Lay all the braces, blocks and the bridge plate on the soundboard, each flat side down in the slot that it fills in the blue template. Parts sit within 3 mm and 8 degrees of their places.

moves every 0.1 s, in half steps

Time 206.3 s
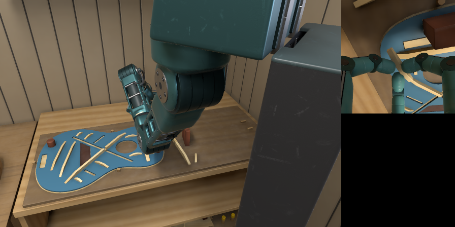C531 R468644476498600506457505410011t500487635i512507636m489507635e487614402

R368512459504460503500i493495494m504499497
R370518460502462503500i493494494m504499498
R374524462503462505500i492494494m504499498
R389534468503466505500i492494494m504499498
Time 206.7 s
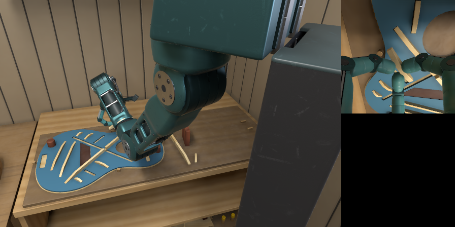C531 R442647468495600507482506402011t500487635i512507636m489507635e477614396

R409542475502472503500i492494494m504499498
R444546485501484502500i492494494m504499498
R476542493501492502500i492494494m504499498
R494526497i492494494m504499498
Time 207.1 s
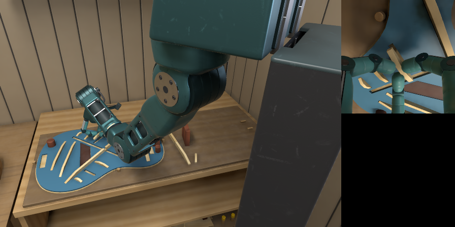C531 R426656464493599507499507400011t500487635i512507636m489507635e473614394

Ri492494494m504499498
Ri492494494m504499498
R501500502i492494494m504499498
Ri492494494m504499498
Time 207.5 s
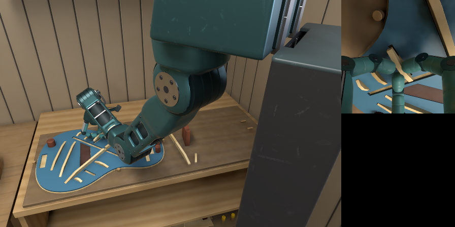C531 R425659464492599507500507400011t500487635i512507636m489507635e473614393

Ri492494494m504499498
R498500501499500498500i492494494m504500498
R498502501497500495500i492494494m504500498
R497504499i492494493m504500498
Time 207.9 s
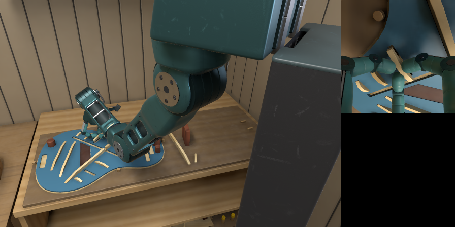C531 R425659464494600506500506400011t500487635i512507636m489507635e472613394

R497506499498498497500i492494493m504500498
R498508501i492494493m504500498
R500508500500500500500i492494493m504500498
R500508500i492494493m504500498
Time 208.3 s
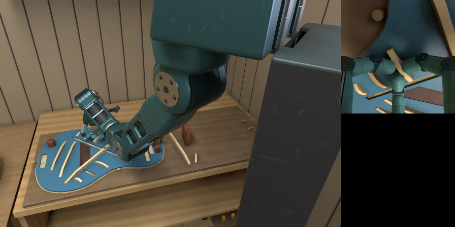C531 R425661464495600506501506400011t500487635i512507636m489507635e472613394

R500508500i492494493m504500498
Rt500501499i492494493m504500498
Ri492494493m504500498
Ri492494493m504500498
Ri492494493m504500498
Ri494495495m503500499
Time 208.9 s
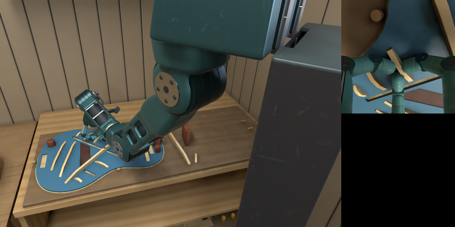C531 R425662464495600506501506400011t500487635i512507636m489507635e472613394

Ri498498499m501500500
Rt500499500i501500500m499500500
Rt500498500i501501500m499501500
Rt500497500i502501500m498501500
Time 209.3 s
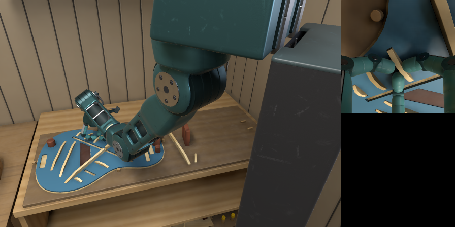C531 R425662464495600506501506400013t500485635i514508636m488507636e472613394

Rt500497500i502501500m497502500
Rt500496500i504502500m495503500
Rt500496501
Rm497502501
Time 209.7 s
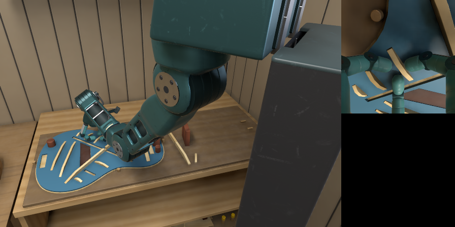C531 R425662464495600506501506400022t500481636i517510636m483510636e472613394

Rt500498501
R500498500
R503488501
R508474502500504500500
R531464506499516498500
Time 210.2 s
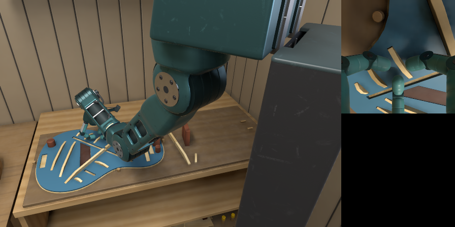C531 R425660464495600506500506400024t500479636i518510636m482510636e472613395

R559460511497528499500
R588460515497540499500
R609460520496550497500
R619460521496556497500
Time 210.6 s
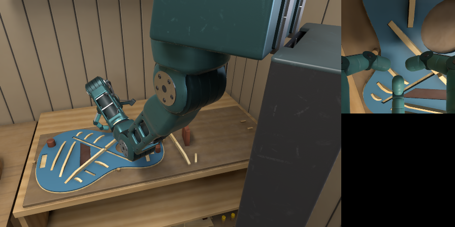C531 R443650467497600505472504404024t500479636i518510636m482510636e477614397

R624462521496558497500
R624468521495558498500
R624472521495560498500
R625482520495560498500
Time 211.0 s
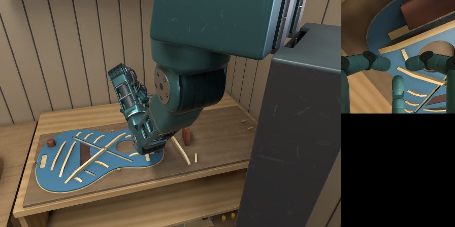C531 R470643471499600503433502426024t500479636i518510636m482510636e485613403

R624494521495558498500
R614508519496554497500
R594524517497544499500
R559534508497528499500
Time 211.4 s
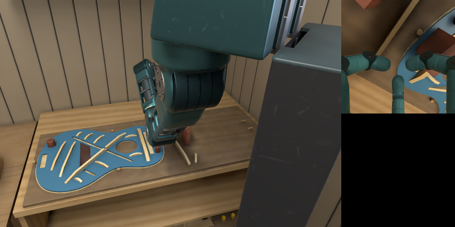C531 R494644475499600500410499457024t500479636i518510636m482510636e494612408

R528536505499514498500
R510524501
hold
hold
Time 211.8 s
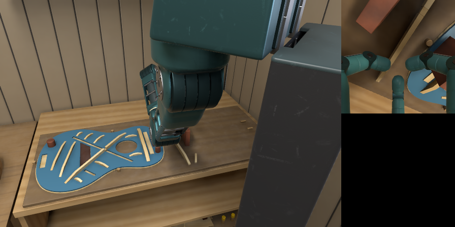C531 R498649476500600500407500463024t500479636i518510636m482510636e496612408

hold
R498510501
R498520501
R497530499
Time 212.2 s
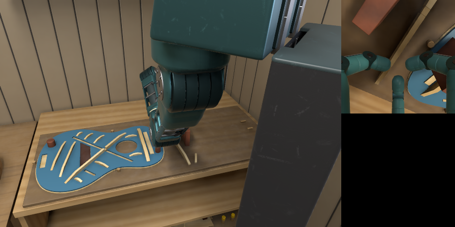C531 R498652476500600500407500463024t500479636i518510636m482510636e496612408

R500538500
R500538500
R500534500
R500526500
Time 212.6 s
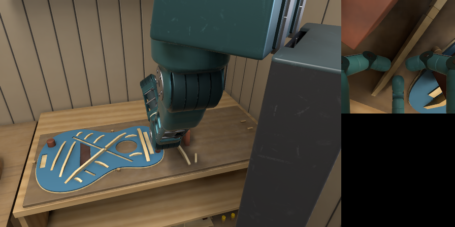C531 R498660476500600500407500463024t500479636i518510636m482510636e496614406

R500516500
R500508500
R500504500
hold
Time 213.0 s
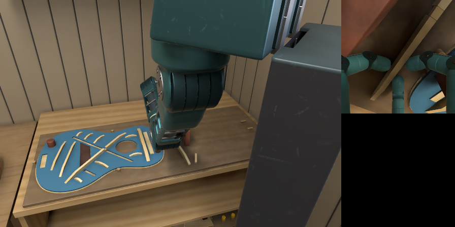C531 R498662476500600500407500463024t500479636i518510636m482510636e496614406

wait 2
Rt500505500i496498500m504498500
hold
Rt500505500i496498500m504497500
Rt500504500i496497500m504497500
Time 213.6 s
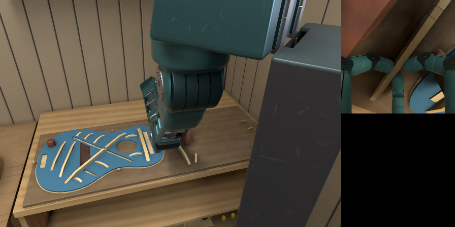C531 R498662476500600500407500463016t500484636i514508637m486508637e496614406

Rt500499500i496497500m504497500
Ri495497500m500500499
Ri495497499m499501499
Ri495497499
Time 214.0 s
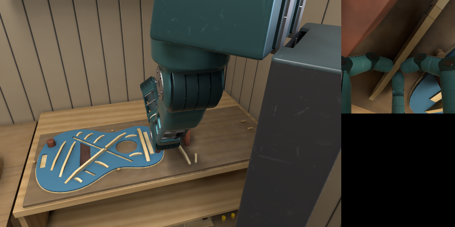C531 R498662476500600500407500463013t500483637i510506637m487507636e496614406

Ri495497499
Rt500502499i498499498m501499499
Rt500505497i495497495m506497497
R500496500t500508495i492495492m509495494
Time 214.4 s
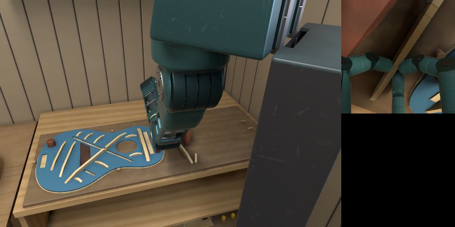C531 R498662476500600500407500463010t500483636i508505637m488507635e496614406

R499488498t500508495i491494492m509495494
R499482498t500509495i490494492m506496496
R500478500m504497497
R500474500i492494493m503498498
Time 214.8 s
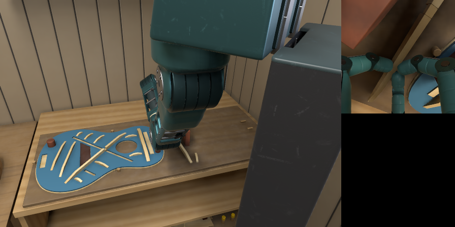C531 R498658476500600500407500463006t500483636i507504636m492505633e496614406

R500478500i492494493m503498498
hold
Ri492494493
Ri492494493m503497498
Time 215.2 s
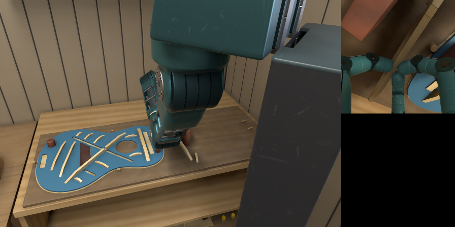C531 R498656476500600500407500463006t500483636i507504636m492505633e496613407

Ri492493493m503497498
R498484501i492493493m503497498
R493460499i493493492m503497498
R471438493500494500500i493493492m503497498
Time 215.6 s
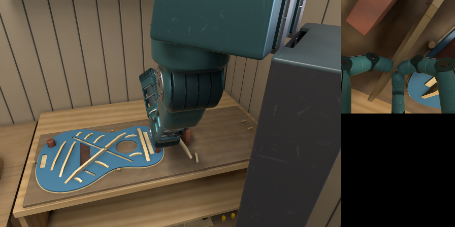C531 R497652476500600500407500463006t500483637i507504636m492505634e496612408

R437428482498484501500i493493492m502497498
R407440472497476502500t500510494i493492492m502497498
R383462466497472502500i493492492m502497498
R372486463497470502500i493492492m502497498
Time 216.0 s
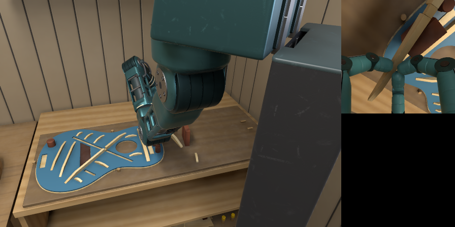C531 R479639471499600499414499449006t500483637i507504636m492505634e486610407

R367502462497468502500i493492492m502497498
R367514462497468502500i493492492m502497498
R369522461497468502500i494492492m502497498
R369528463497468502500t500510493i494492492m501497498
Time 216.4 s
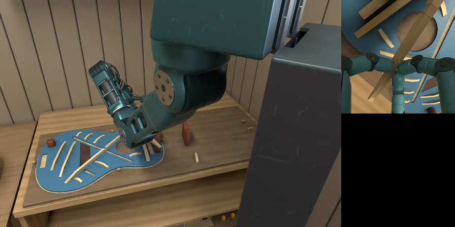C531 R449642462499600496429497429006t500483637i507504636m492505634e473608402

R371534462498468501500i494491492m501497498
R382538465498472501500i494491492m501497499
R398542469498476501500i494491492m501497499
R424540478499482503500i494491492m501497499
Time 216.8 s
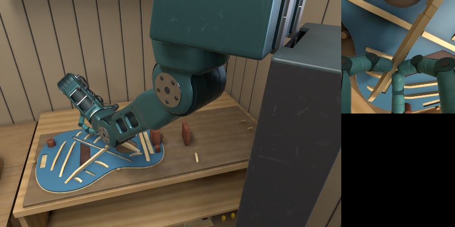C531 R424650454501600494446496416006t500483636i507504636m492505634e461603399

R455536489499488503500i494491492m500497499
R480524497i494491492m500497499
R493512499i494491493m500497500
Ri494491493m500497500
